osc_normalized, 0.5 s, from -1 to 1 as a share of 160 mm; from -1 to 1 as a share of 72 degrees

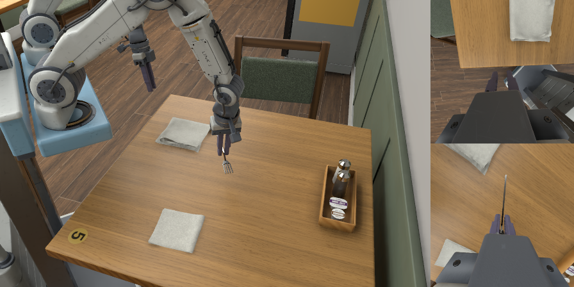R 663 -299 90, 6 19 -98, 96 -28 0, 9. L 589 133 106, 9 -22 -97, -66 -74 10, 20. Camera 269 -1019 778, 35 69 -63, 89 -45 0

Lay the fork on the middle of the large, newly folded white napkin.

[-0.103, 0.779, 0.001, 0.000, -0.003, 0.187, 1.00, 0.000, 0.000, 0.000, 0.000, 0.000, 0.000, 0.50]
